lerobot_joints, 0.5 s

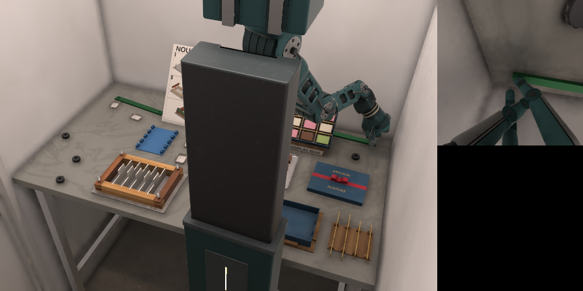R joints 21 33 49 -45 -66 -60, 586 -277 36, 44 -19 -88, 45 89 3, 30, tips 0 35 135, 14 8 161, -16 9 162. Torso joints 796. Base. Camera -785 -248 1012, 71 31 -63, 40 -92 0
{"j1.pos": 21.4, "j2.pos": 33.0, "j3.pos": 48.6, "j4.pos": -45.4, "j5.pos": -66.1, "j6.pos": -60.5, "grip.pos": 20, "thumb_x.pos": 0.0, "thumb_y.pos": 35.2, "thumb_z.pos": 135.1, "index_x.pos": 14.3, "index_y.pos": 8.3, "index_z.pos": 161.1, "middle_x.pos": -16.1, "middle_y.pos": 9.3, "middle_z.pos": 161.6, "t1.pos": 796.0, "forward.pos": 0.0, "left.pos": 0.0, "turn_left.pos": 0.0}

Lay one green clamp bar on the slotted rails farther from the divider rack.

{"j1.pos": 22.8, "j2.pos": 30.6, "j3.pos": 52.3, "j4.pos": -46.6, "j5.pos": -66.6, "j6.pos": -61.9, "grip.pos": 21, "thumb_x.pos": 0.0, "thumb_y.pos": 35.3, "thumb_z.pos": 135.3, "index_x.pos": 16.6, "index_y.pos": 9.9, "index_z.pos": 162.2, "middle_x.pos": -15.9, "middle_y.pos": 9.3, "middle_z.pos": 161.6, "t1.pos": 795.9, "forward.pos": 0.0, "left.pos": 0.0, "turn_left.pos": 0.0}
